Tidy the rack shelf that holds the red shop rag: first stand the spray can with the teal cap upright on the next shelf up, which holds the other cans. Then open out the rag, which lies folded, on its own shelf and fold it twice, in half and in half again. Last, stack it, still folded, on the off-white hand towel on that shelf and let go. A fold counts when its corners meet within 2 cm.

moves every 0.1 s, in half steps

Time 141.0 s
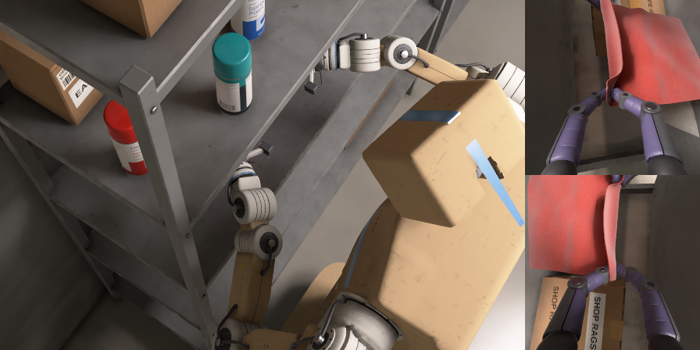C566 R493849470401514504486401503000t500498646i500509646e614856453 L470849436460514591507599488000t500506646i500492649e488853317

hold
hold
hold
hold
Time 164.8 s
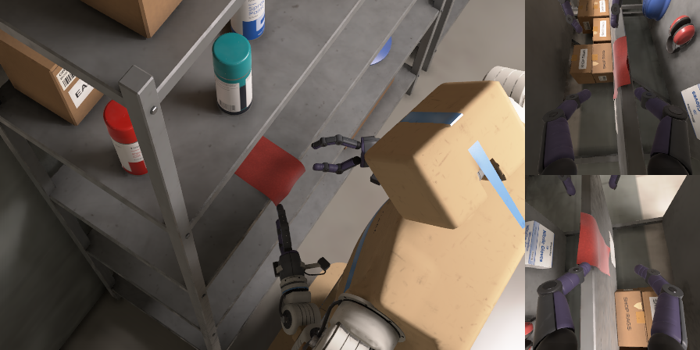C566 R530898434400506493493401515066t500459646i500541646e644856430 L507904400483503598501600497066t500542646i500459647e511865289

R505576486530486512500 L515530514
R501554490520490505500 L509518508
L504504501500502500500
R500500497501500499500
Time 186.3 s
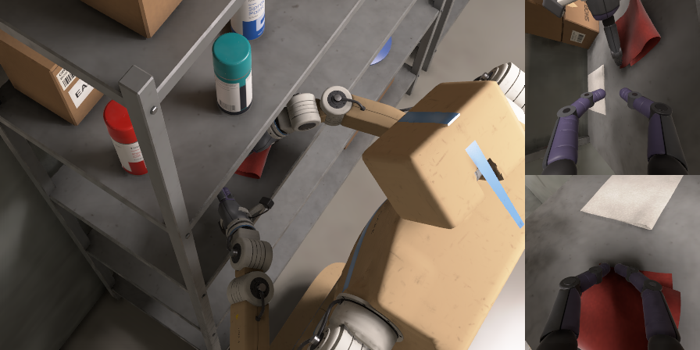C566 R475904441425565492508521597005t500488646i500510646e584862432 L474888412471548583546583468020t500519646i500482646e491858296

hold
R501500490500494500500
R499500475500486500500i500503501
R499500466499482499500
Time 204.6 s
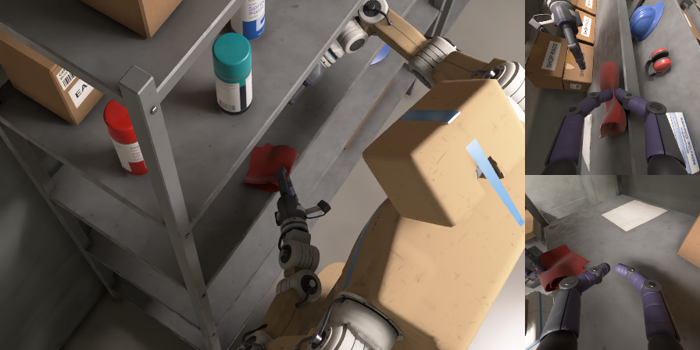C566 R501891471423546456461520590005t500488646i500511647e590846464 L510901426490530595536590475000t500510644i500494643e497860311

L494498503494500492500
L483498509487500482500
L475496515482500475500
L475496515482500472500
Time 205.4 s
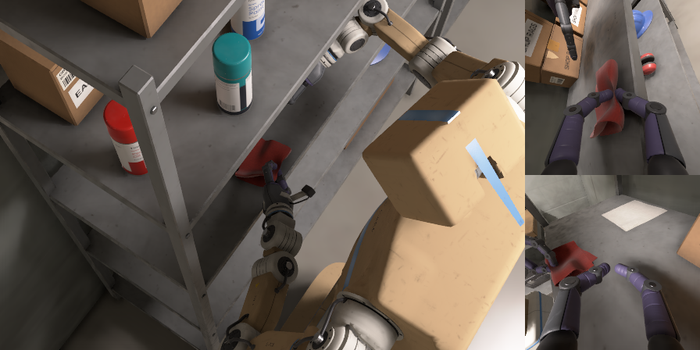C566 R501891471423546456461520590005t500488646i500511647e590846464 L505901429497545589553577464000t500510644i500494643e490856313

hold
Li500528483
L500496497t500486493i500518491
Lt500500499i500501500
Lt500508501i500488503
Lt500510502i500486504
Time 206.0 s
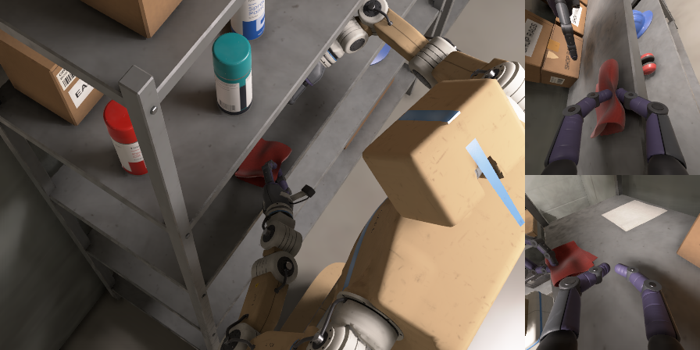C566 R501891471423546456461520590005t500488646i500511647e590846464 L505901429497545589553577464009t500514645i500489645e490855313

Lt500509502i500486503
Lt500505501i500494501
Lt500505501i500499500
hold
L503498494t500505502
Lt500506502
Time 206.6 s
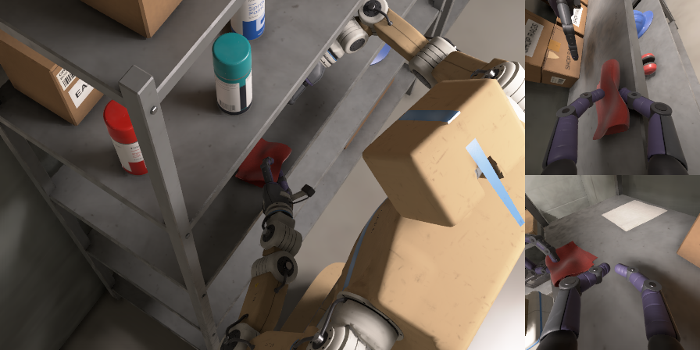C566 R501891471423546456461520590005t500488646i500511647e590846464 L505901429497544590553577464021t500518645i500481647e490855313

hold
L503500494
L503498494t500505501
L503498491t500505501
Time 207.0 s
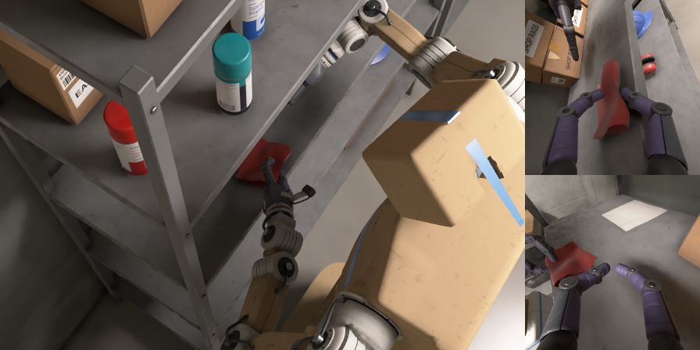C566 R501891471423546456461520590005t500488646i500511647e590846464 L505900429497544590553577464023t500520646i500481647e490855313

L504498487t500505501
L507498481501500501500
L509496473503500506500
L510496469504500507500t500503501
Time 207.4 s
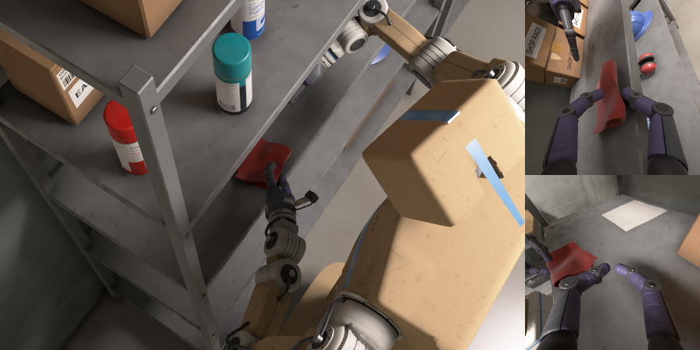C566 R501891471423546456461520590005t500488646i500511647e590846464 L506900426496543590552578465024t500522646i500481647e490856310

L510494466504500507500e498502476
L510490463506500508500t500501500e498502473
L504484452510500512500t500498499e497502459
L500476442512500517500t500497499
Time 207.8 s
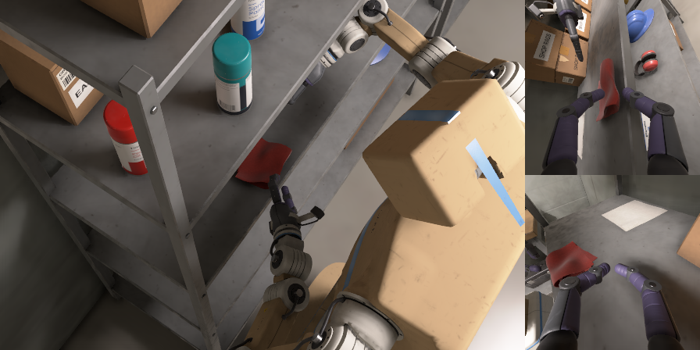C566 R501891471423546456461520590005t500488646i500511647e590846464 L508898418493539592546583468026t500523647i500481647e490857303

L498472435513500518500t500497499
L497474439513500518500t500498500
L496484463
hold
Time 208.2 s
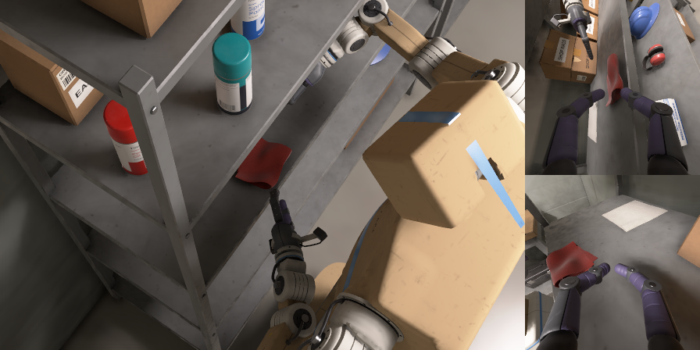C566 R501891470423546456461520590005t500488646i500511647e590846464 L507893407489531594537590474023t500520646i500481647e490856292

L501498499
hold
hold
R504498493
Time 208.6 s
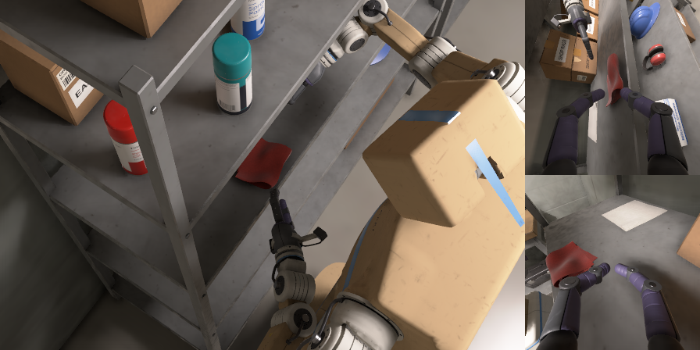C566 R501891471423546456461520590005t500488646i500511647e590846464 L507893407489531594537590475022t500520646i500481647e490856292

R519504477500496500500e521510495
R536512459500494500500e542520490
R544514451500494500500e553522487
R544514451500494500500e555518489
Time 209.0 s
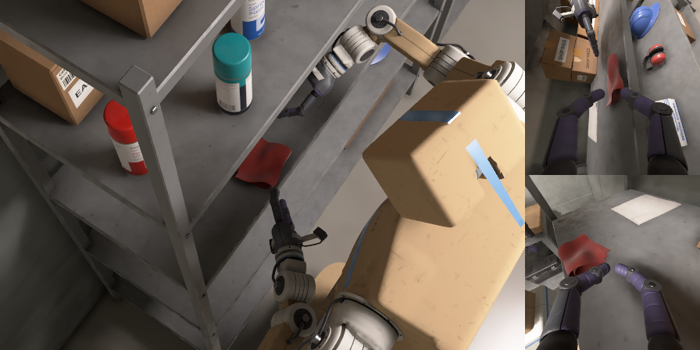C566 R509894462425546453458520588005t500488646i500511647e599850462 L507893407489531595537590475022t500520646i500481647e490856292

R544516451497492500500e552512492
R538514454497494500500e547506495
R526508470500496500500
hold
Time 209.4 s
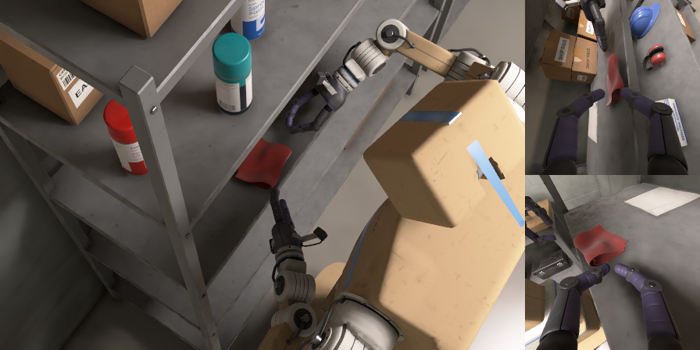C566 R515897455426546451455521587005t500488646i500511647e609852460 L507893407489531595537590475022t500520646i500481647e490856292

hold
R500496497
R497492494501500499500
R487470488504504487500e503494508
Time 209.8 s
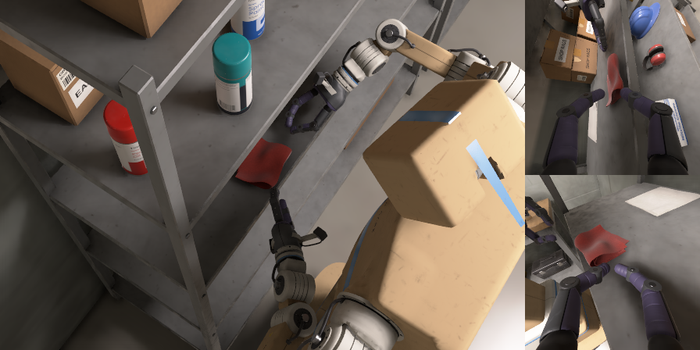C566 R515897455427547451455521587005t500488646i500511647e609852460 L507893407489531594537590475022t500520646i500481647e490856292

R474450475508510477500e497492511
R459456459508512477500
R448476445507510481500
R442488436508508483500
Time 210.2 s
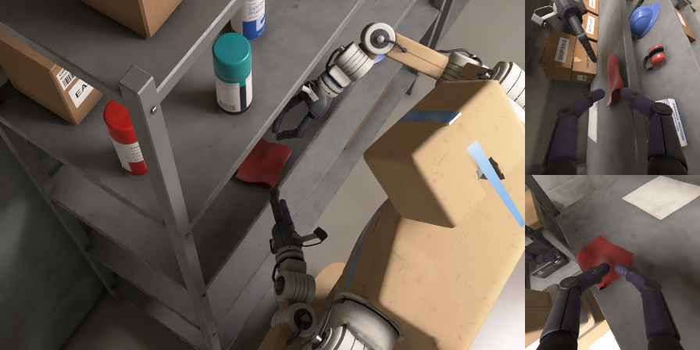C566 R505890446432562459466523591005t500488646i500511647e604852460 L507893407489531594537590475022t500520646i500481647e490856292

R440490435508508483500
R442494436507508484500
R446500438507506484500
R452514438507506484500
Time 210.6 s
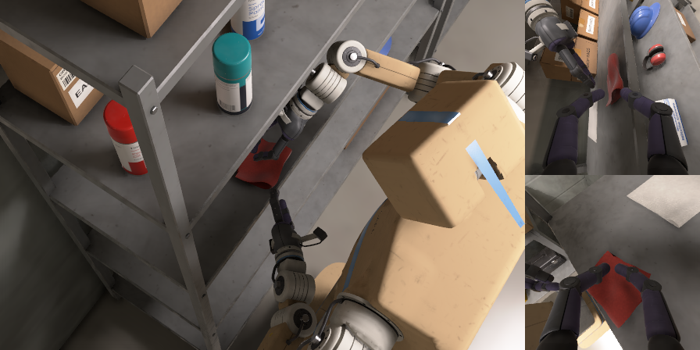C566 R493890433439571466473522594005t500488646i500511647e589853455 L507893407489531594537590475022t500520646i500481647e490856292

R462528442507506487500e447508458
R479534464503504494500e475512462
R494536483
R501536496
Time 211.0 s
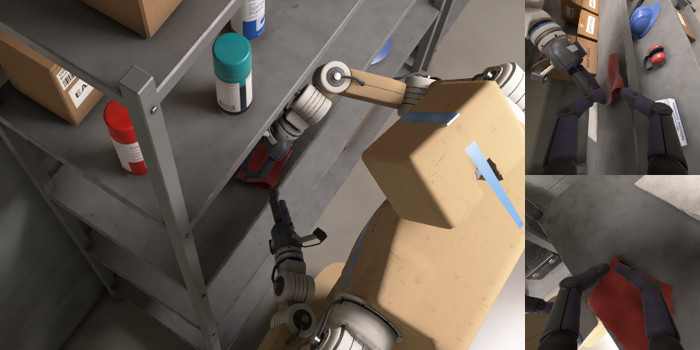C566 R488898426441575468476521595005t500488646i500511647e583855448 L506893406489531595537590475022t500520646i500481647e490856292

R503534500
R503518500
hold
hold
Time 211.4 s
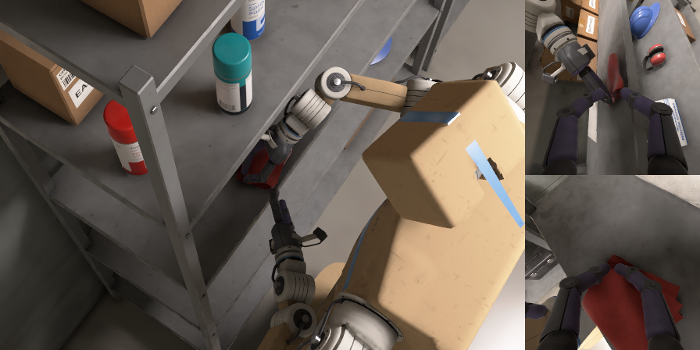C566 R488902426441574468476521595005t500488646i500511647e584856447 L507893407489531594537590475022t500520646i500481647e490856292

R501498499
hold
R501500499
hold
Ri500501500
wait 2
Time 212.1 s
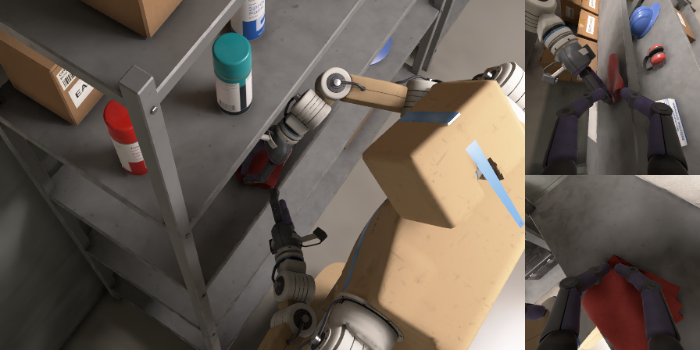C566 R488903426441574469476521595005t500488646i500510646e584856447 L507893407489531595537590475022t500520646i500481647e490856292

R500500508501500499500i500501500
R494500527
R490500540
R490498546i500503501
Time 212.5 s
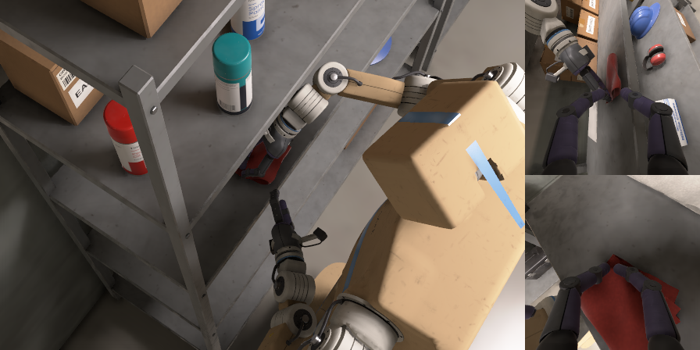C566 R487903431441575469476521595004t500488646i500509645e582854449 L507893406489531595537590475022t500520646i500481647e490856292

R494500544
R498500545i500504502
R501498545501502499500i500505502
R504500545i500506502
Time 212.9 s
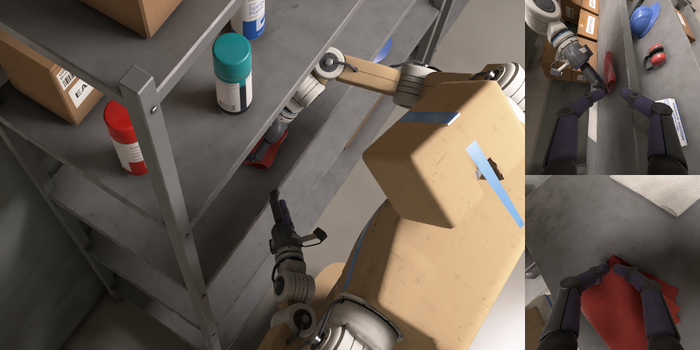C566 R486903441441575469477521595003t500488646i500509645e580851453 L507893407489531595537590475022t500520646i500481647e490856292

R505500535i500506502
Ri500506503
R503500503500500500500i500507503
Ri500507503
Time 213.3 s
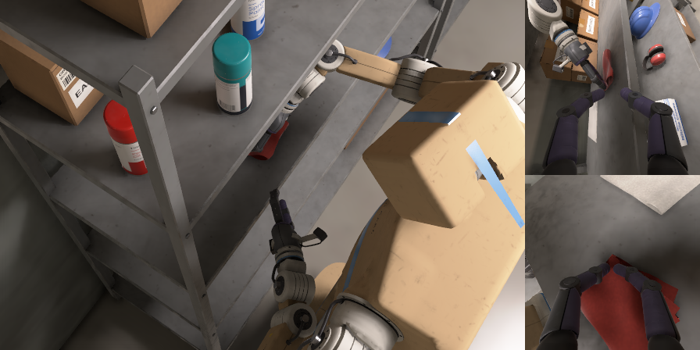C566 R486903446441575469477521595004t500488646i500509646e580849455 L507893407489531595537590475022t500520646i500481647e490856292

Ri500508503
R501500499500506500500
R500500497500520500500
R501500496500528500500i500509503
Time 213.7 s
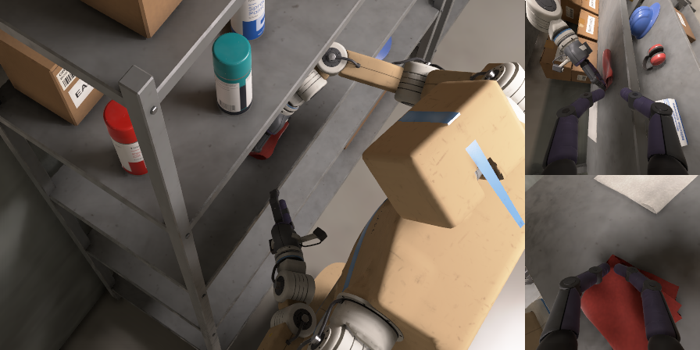C566 R486903446439575475486521597004t500488646i500510646e581851454 L507893407489531595537590475022t500520646i500481647e490856292

R501502493500532500500
R501502493500532500500
R500502494500532500500i500508503
R500502494500532500500
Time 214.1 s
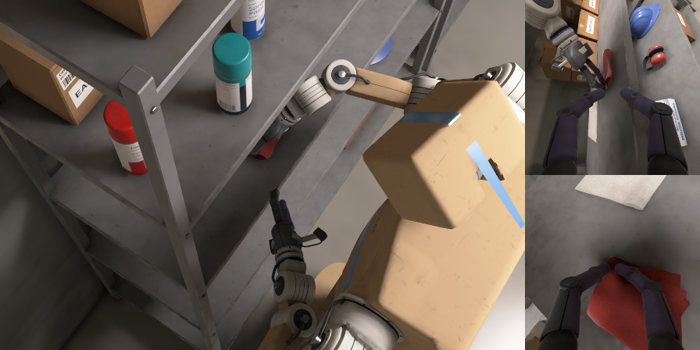C566 R485903446435575489508521598006t500488646i500511646e586856448 L507893406489531595537590475022t500520646i500481647e490856292

R500502494500532500500
R500502497500534500500
R500502497500534500500
R498502496500532500500
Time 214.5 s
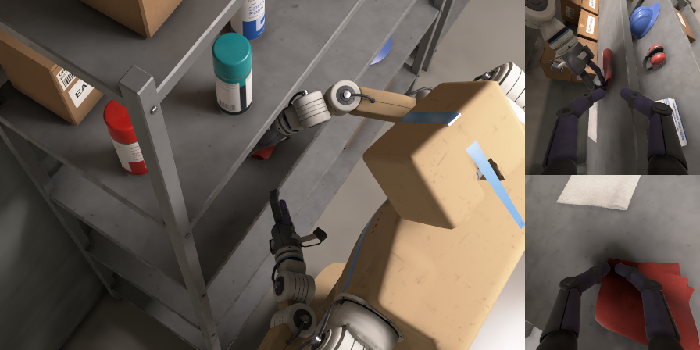C566 R484903446434575505531521593006t500488646i500511647e589860442 L507893406489531595537590475022t500520646i500481647e490856292

R500502497500532500500
R500502497500526500500
hold
hold
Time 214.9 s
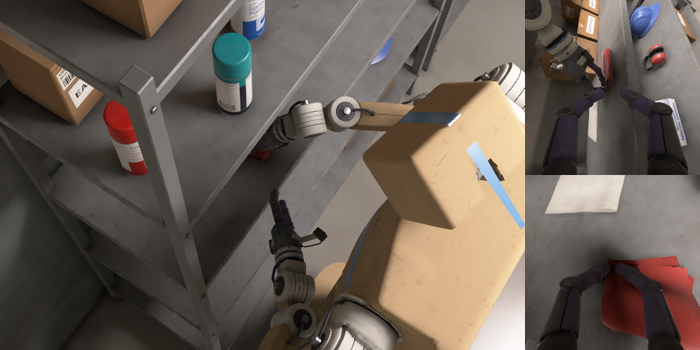C566 R484903446435575514543521588006t500488646i500512647e589861439 L506893406489531595537590475022t500520646i500481647e490856292

R504502498i500506502
hold
R502502507
R499502524499502499500
R498500537
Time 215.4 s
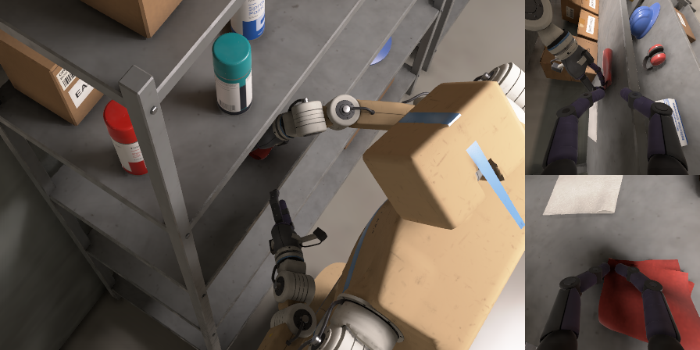C566 R484903448435575515544521588006t500488646i500511647e589861440 L507893406489531595537590475022t500520646i500481647e490856292

R498502542i500506503
R501502542
R505500541
R510500542
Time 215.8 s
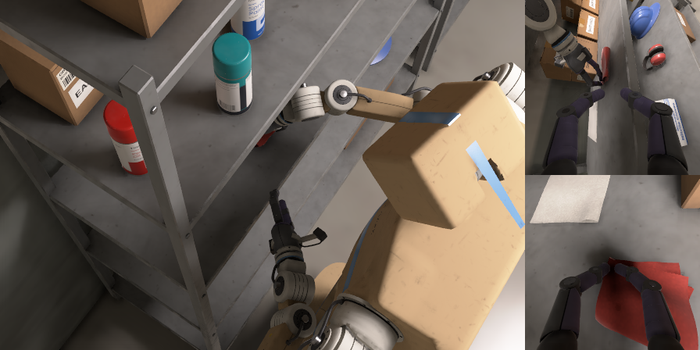C566 R483903457436575514544521587006t500488646i500511647e588860442 L506893406489531595537590475022t500520646i500481647e490856292

R512502542i500506502
R512502531
R507502515
hold
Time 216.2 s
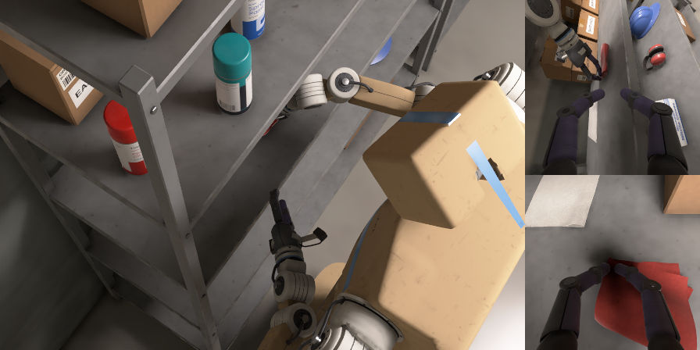C566 R485903464435575514544521587005t500488646i500510647e588859444 L507893407489531595537590475022t500520646i500481647e490856292

Ri500507502
hold
R506482503500494500500
R510458510499482499500
R519452518499470499500i500503500
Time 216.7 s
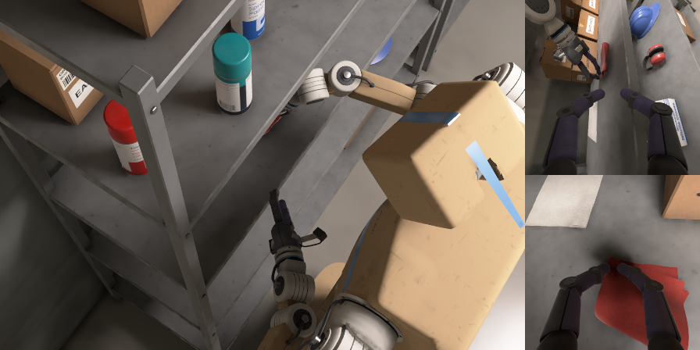C566 R486899465435575511539521590011t500488646i500516649e588858445 L506893407489531595537590475022t500520646i500481647e490856292

R530468523500466497500i500497499
R538482527500464497500i500495498
R540490530499464499500
R539492529499464499500i500497499
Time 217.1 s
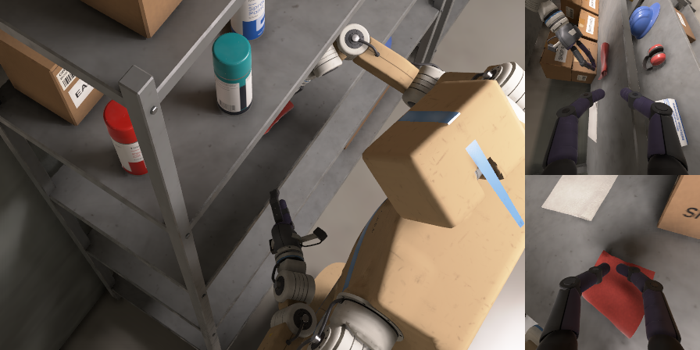C566 R493895471435576495515520597007t500488646i500512647e587854453 L507893407489531595537590475022t500520646i500481647e490856292

R540492527499464499500
R537494524497468497500e499456554
R532500522497472497500e499456551
R525512518499478499500e497464538
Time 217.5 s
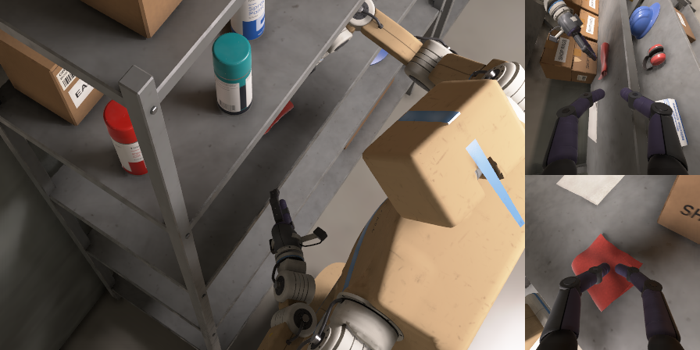C566 R500895476440577479492521598006t500488646i500511647e588846464 L507893407489531595537590475022t500520646i500481647e490856292

R514524511500486500500
R509530508501492499500
R506532506501494499500
R506522503500496500500
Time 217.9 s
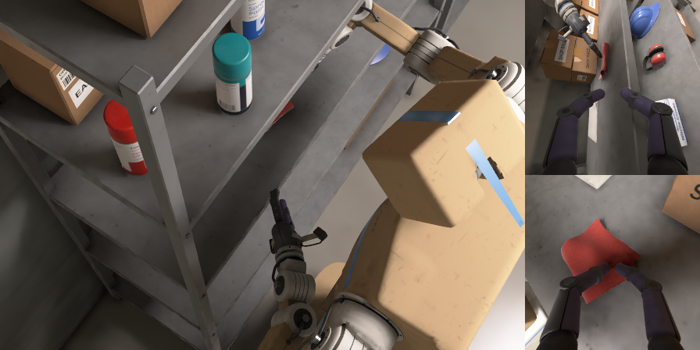C566 R502902479442577474485521597006t500488646i500511647e587842467 L507893407489531594537590475022t500520646i500481647e490857292

R503508500500498500500
hold
R503500497i500502501
hold
Ri500503501
hold
Ri500504502
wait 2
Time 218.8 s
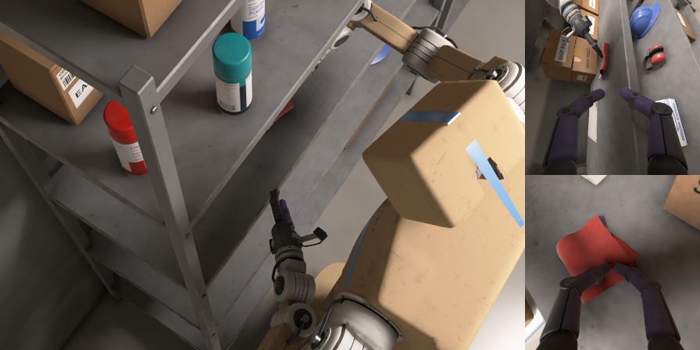C566 R503903479442577473484521596004t500488646i500509646e586842467 L507893407489531595537590475022t500520646i500481647e490857292

R507502490501508499500i500505502
R515502478501520499500
R522500471499528499500i500505502
R522502468499530499500
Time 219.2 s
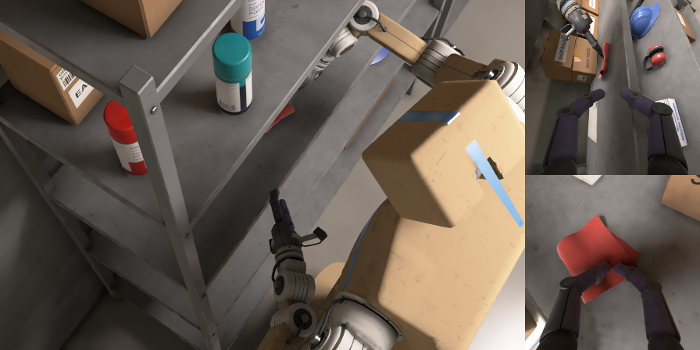C566 R504903477440577480493520598005t500488646i500510646e593848463 L507893407489531595537590475022t500520646i500481647e490857292

R522502468500532500500
R522502468500532500500
R520502470499532499500
R520502470499534499500
